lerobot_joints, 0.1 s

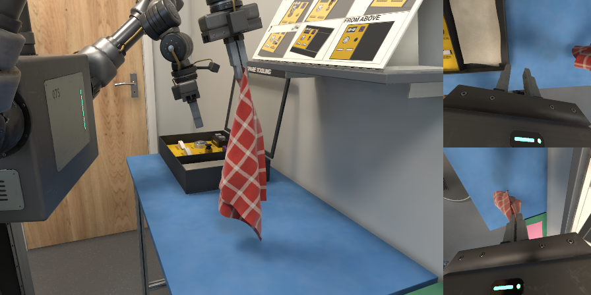R joints 154 0 -120 94 -55 46 -100, 486 -27 385, 26 1 -97, 93 26 25, 2. L joints 137 31 -107 140 -69 17 18, 405 200 232, 26 0 -97, 0 -100 0, 26. Torso joints 644. Base. Camera 373 -690 434, 10 95 -30, 99 -11 1
{"right_j1.pos": 153.8, "right_j2.pos": 0.2, "right_j3.pos": -120.4, "right_j4.pos": 94.3, "right_j5.pos": -55.4, "right_j6.pos": 46.5, "right_j7.pos": -99.9, "right_grip.pos": 2, "left_j1.pos": 137.1, "left_j2.pos": 30.9, "left_j3.pos": -107.5, "left_j4.pos": 140.0, "left_j5.pos": -68.9, "left_j6.pos": 17.5, "left_j7.pos": 18.2, "left_grip.pos": 24, "t1.pos": 644.2, "forward.pos": 0.0, "left.pos": 0.0, "turn_left.pos": 0.0}

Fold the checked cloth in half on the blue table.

{"right_j1.pos": 153.8, "right_j2.pos": 0.3, "right_j3.pos": -120.4, "right_j4.pos": 94.3, "right_j5.pos": -55.4, "right_j6.pos": 46.5, "right_j7.pos": -100.0, "right_grip.pos": 0, "left_j1.pos": 137.1, "left_j2.pos": 30.9, "left_j3.pos": -107.5, "left_j4.pos": 140.0, "left_j5.pos": -68.9, "left_j6.pos": 17.5, "left_j7.pos": 18.2, "left_grip.pos": 24, "t1.pos": 644.2, "forward.pos": 0.0, "left.pos": 0.0, "turn_left.pos": 0.0}
